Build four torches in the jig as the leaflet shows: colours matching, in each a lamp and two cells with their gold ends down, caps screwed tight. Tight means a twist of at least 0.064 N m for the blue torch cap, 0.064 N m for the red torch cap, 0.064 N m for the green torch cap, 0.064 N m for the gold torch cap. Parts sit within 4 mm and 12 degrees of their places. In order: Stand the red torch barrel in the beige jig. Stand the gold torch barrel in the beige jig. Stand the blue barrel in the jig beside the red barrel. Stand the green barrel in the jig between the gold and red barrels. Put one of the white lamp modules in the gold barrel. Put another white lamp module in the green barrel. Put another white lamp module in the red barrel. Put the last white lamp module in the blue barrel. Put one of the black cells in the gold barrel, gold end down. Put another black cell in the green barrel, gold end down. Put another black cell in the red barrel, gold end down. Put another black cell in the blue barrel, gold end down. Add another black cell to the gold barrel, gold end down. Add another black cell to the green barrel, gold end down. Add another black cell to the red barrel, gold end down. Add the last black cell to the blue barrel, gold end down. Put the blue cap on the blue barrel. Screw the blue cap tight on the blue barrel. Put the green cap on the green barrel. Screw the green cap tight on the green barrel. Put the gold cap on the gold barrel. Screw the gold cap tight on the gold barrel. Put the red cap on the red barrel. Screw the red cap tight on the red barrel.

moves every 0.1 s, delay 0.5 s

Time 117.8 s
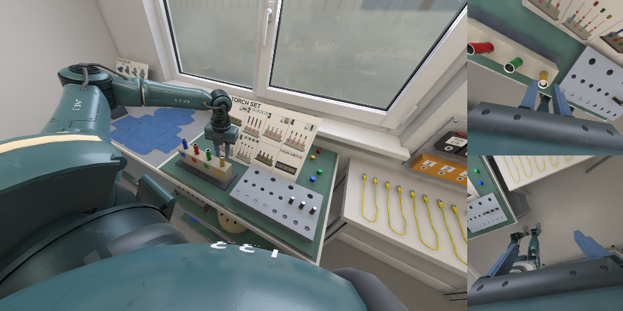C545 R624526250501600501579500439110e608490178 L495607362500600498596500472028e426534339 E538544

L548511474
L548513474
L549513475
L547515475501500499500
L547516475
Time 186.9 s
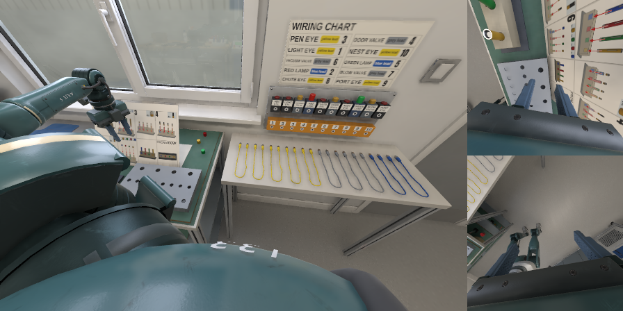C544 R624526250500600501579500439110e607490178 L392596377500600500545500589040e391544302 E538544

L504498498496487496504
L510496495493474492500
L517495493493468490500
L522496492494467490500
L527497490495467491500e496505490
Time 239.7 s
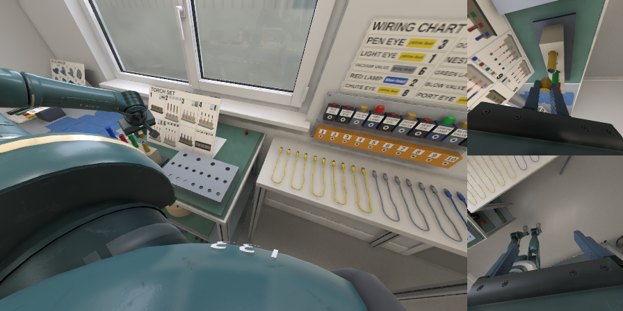C545 R624524250500600501579500439110e607489179 L403600387459582541429500429020e396519305 E538544

L505508493
L503509496
L501509498
L500506500
L500503500
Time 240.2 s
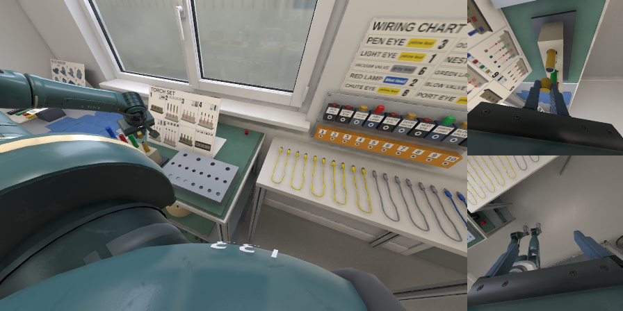C545 R624524250500600501579500439110e607489179 L403601386458582540431500428020e396519306 E538544

hold
hold
L500500500500500500500
hold
hold
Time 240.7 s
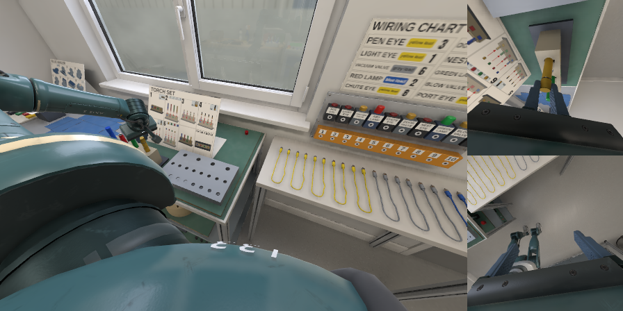C545 R624524250500600501579500439110e607489179 L404604384458582540431500427020e396520306 E538544

hold
L500501500500500500520
hold
hold
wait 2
L499500499497492496500
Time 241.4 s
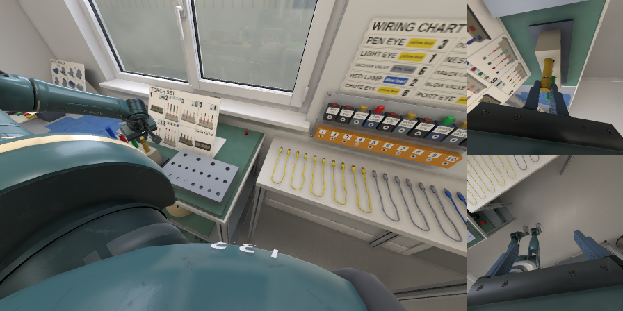C545 R624524250500600501579500439110e607489179 L404604384458581540431500428021e396520306 E538544

L499502498493483492500
L500502498492478489500
L501501498492476488500
L500499498493476488500
L500499499495476487500
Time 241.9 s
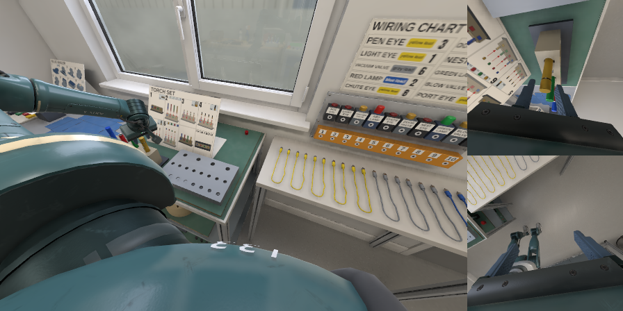C544 R624524250500600501579500439110e607489179 L404605384458583537434500425040e396521307 E538544

L500498500497476487500
L501498500497476487500
L502499500498476486500
L502499500500476486500
L502499500501476487500
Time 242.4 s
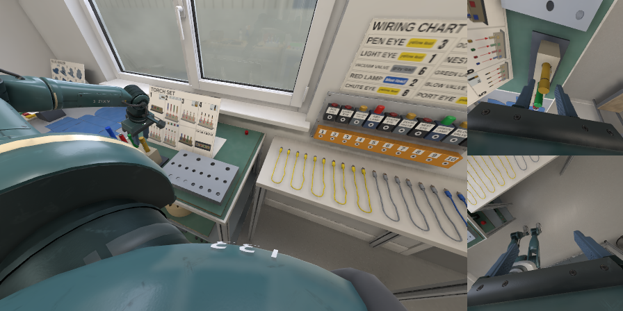C545 R624524250500600501579500439110e607489179 L404605383466593512466500406040e397526311 E538544

L502499501502477487500
L501499501502484491500
L500499501501493496500
hold
hold
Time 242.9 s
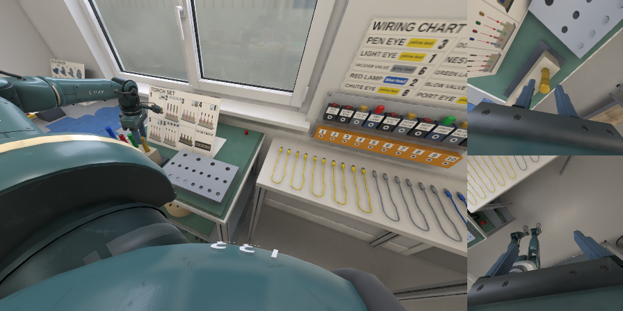C545 R624524250500600501579500439110e607489179 L405604383489599499510500400040e397529312 E538544

hold
L500501500
hold
L500501499
hold
hold
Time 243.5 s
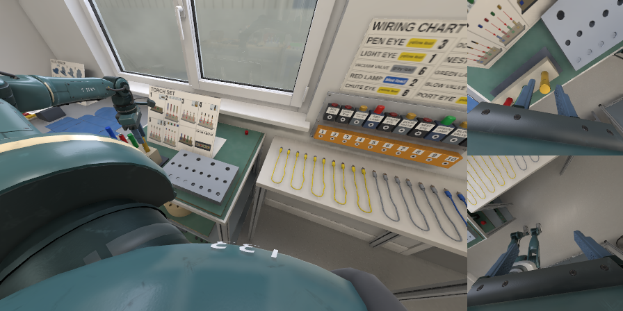C545 R624524250500600501579500439110e607489179 L405604384500600500528500404040e397529311 E538544

hold
L498501500
L497502500500500500476
hold
hold
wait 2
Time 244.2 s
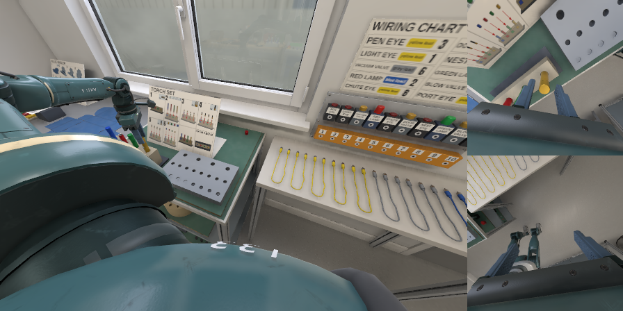C545 R624524250500600501579500439110e607489179 L405604383500600500528500404040e397529311 E538544

hold
L500501501500500500495
hold
L500502500
hold
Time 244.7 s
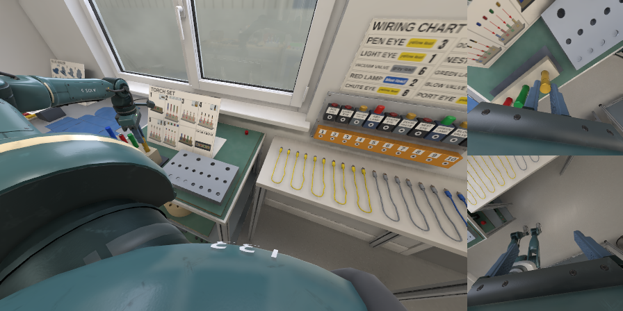C545 R624524250500600501579500439110e607489179 L405605383500600500528500404020e397529311 E538544

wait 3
L500502500500523500500
L500502500500546500500
L500502500500556499500
L500502500499557499500
L500502500499557500500
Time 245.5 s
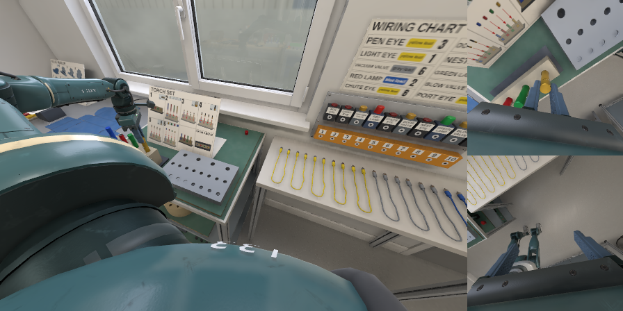C544 R624524250500600501579500439110e607489179 L404605383500600500528500404020e397529312 E538544

L500502500499557500500e499505499
L500502499499557500500
L500502499499558499500
L499502499499558500500
L499502499499557500500
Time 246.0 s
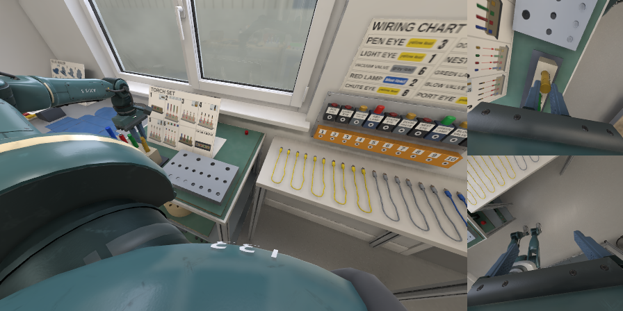C544 R624524250500600501579500439110e607489179 L404605384500600500450500414020e397529312 E538544

L499502499499557500500
L499502499499557500500
L499502499499557500500
L499502499499557500500
L498501499499557500500
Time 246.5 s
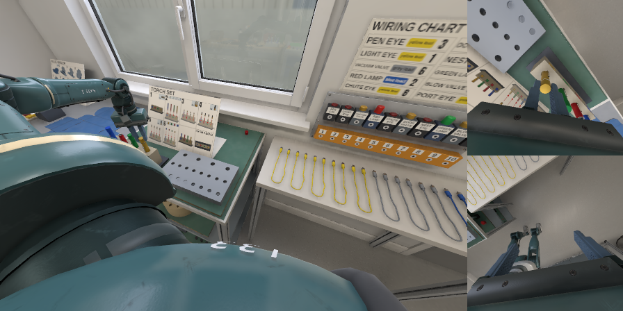C545 R624524250500600501579500439110e607489179 L405605384500600501401500488020e397530311 E538544

L498501499499557500500e499504499
L498501499499558500500
L499501499499558501500
L499501499500557501500
L499501500500556500500
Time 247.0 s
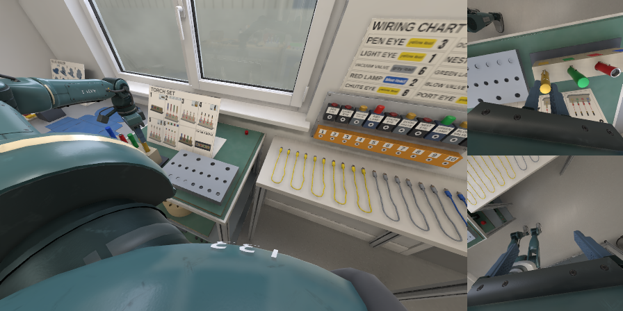C544 R624524250500600501579500439110e607489179 L405605384500600501437500578020e396530311 E538544

L499501500499556500500
L499501500499556500500
L499501500499557500500
L499501500499553500500
L499501500499534501500
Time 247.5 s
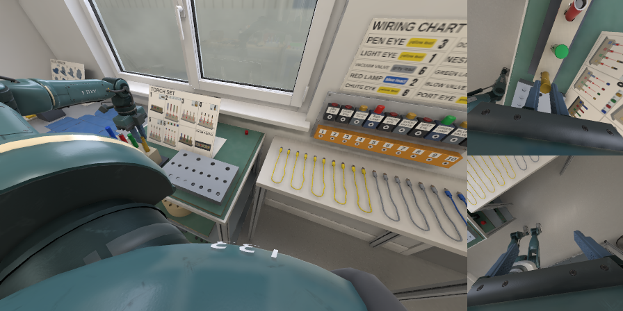C545 R624524250500600501579500439110e607489179 L405605383500600501543499590020e396531311 E538544

L499501500500513501500
hold
hold
L499501500500500500510
L499501500500500500509
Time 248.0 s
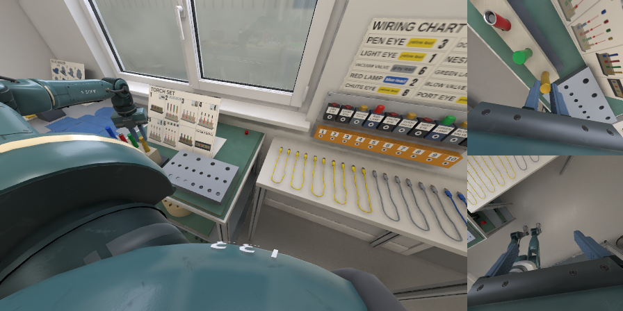C544 R624524250500600501579500439110e607489179 L405605384501600500597499522020e396531311 E538544

hold
hold
L501500500500496501500
L501500500500477501500
L500500500500457500500e499504500
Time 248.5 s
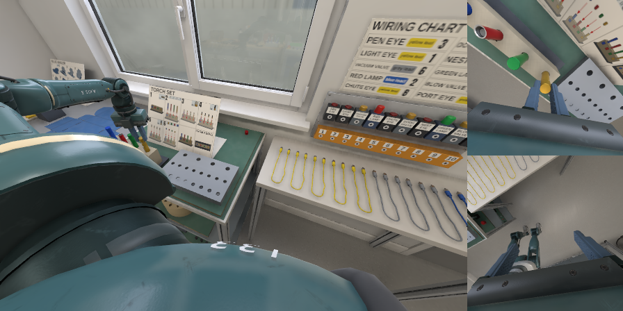C545 R624524250500600501579500439110e607489179 L404605383500600500599500511025e396531311 E538544

L500500500500446500500
L500500500501443500500
L500500500500442501500
L500500500500443500500
L500500500500443500500
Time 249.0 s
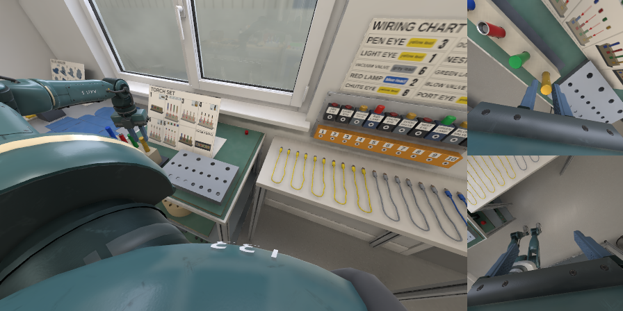C545 R624524250500600501579500439110e607489179 L404605383499600500597501523029e396531311 E538544

L500500500501443501500
L500500500501443501500
L500500500501443500500
L500500500500443500500
L500500500500442500500
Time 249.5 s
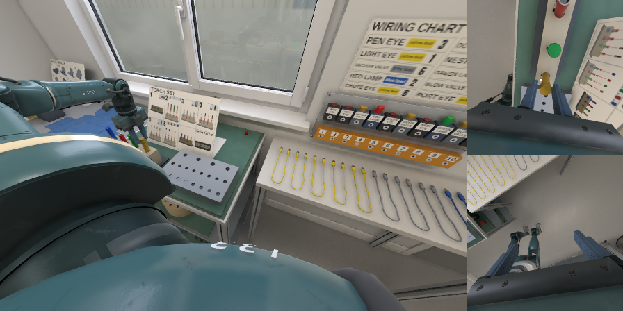C545 R624524250500600501579500439110e607489179 L404606383500600500522500597029e396531311 E538544

L500500500500443501500e500501500
L500500500501443501500
L501500500501443501500
L500500500500443500500
L500500500500442500500
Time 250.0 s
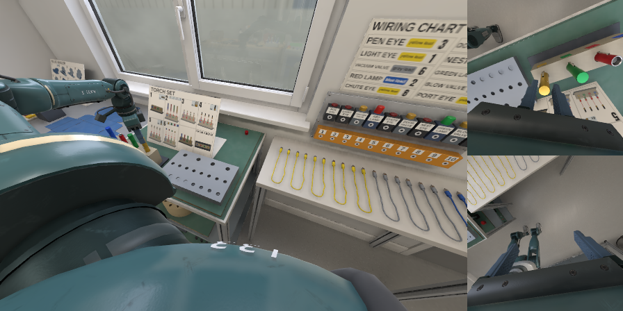C545 R624524250500600501579500439110e607489179 L404605383500600500436500577029e397530311 E538544

L500500500500443500500
L500500500500443501500e499503498
L500500501501443501500
L501500500501443500500
L499500499500443500500
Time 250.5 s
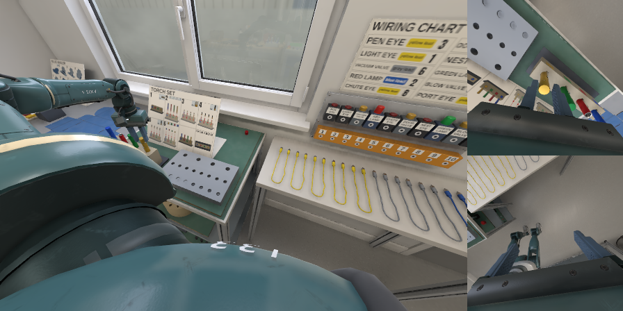C545 R624524250500600501579500439110e607489179 L404605383500600500403500474029e397530312 E538544

L500500500500443500500
L500500501500443501500
L500500500500443501500
L500500500500443500500
L500500500501442500500
